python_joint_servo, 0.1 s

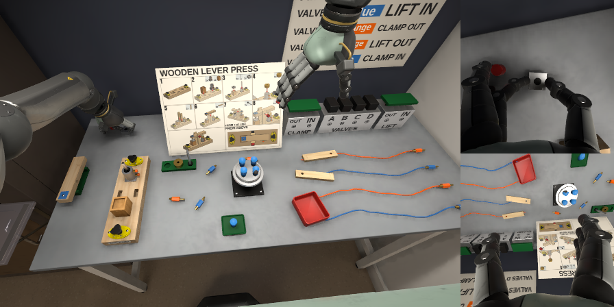R joints 140 32 -131 100 -73 39 59, 535 -233 341, 0 0 -100, 0 100 0, 126, tips 0 -75 145, 23 74 147, 0 74 147, -23 74 147. L joints 85 22 -131 33 -37 27 -162, 786 350 24, 33 -9 -94, -26 -97 0, 23, tips 0 22 144, 23 -80 144, 0 -19 146, -23 -83 143. Torso joints 792. Base. Camera 132 -6 661, 61 -6 -79, -9 -100 0
right.servo_j([2.447, 0.550, -2.287, 1.740, -1.275, 0.674, 1.023])
right.gripper.move(0.126)
right.move_thumb(0.000, -0.075, 0.145)
right.move_index(0.023, 0.074, 0.147)
right.move_middle(0.000, 0.074, 0.147)
right.move_ring(-0.023, 0.074, 0.147)
left.servo_j([1.490, 0.379, -2.280, 0.571, -0.645, 0.479, -2.830])
left.gripper.move(0.023)
left.move_thumb(0.000, 0.022, 0.144)
left.move_index(0.023, -0.080, 0.144)
left.move_middle(0.000, -0.019, 0.146)
left.move_ring(-0.023, -0.083, 0.143)
torso.move(0.792)
base.move(0.000, 0.000, 0.000)

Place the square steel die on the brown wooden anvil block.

right.servo_j([2.448, 0.551, -2.286, 1.742, -1.275, 0.673, 1.024])
left.servo_j([1.546, 0.418, -2.257, 0.660, -0.693, 0.442, -2.808])
left.gripper.move(0.008)
left.move_thumb(0.000, -0.003, 0.133)
left.move_index(0.023, -0.079, 0.145)
left.move_middle(0.000, 0.018, 0.125)
left.move_ring(-0.023, -0.081, 0.144)
